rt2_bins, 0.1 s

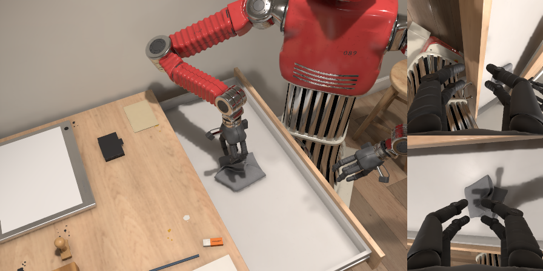R 399 -224 683, 8 8 -99, -70 -70 -11, 23, tips 19 -20 147, 18 19 147, -18 19 146, -18 -19 147. L 327 137 637, 15 -56 -81, 60 -60 53, 39, tips 19 27 146, 18 -27 146, -18 -28 146, -18 28 146. Camera 1215 30 1793, -59 -26 -76, -35 93 -4

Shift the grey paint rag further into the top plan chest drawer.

0 128 128 128 128 128 128 168 128 125 128 128 130 128 128 131 128 128 125 128 128 128 128 128 128 128 176 128 128 128 128 128 128 128 128 128 128 128 128
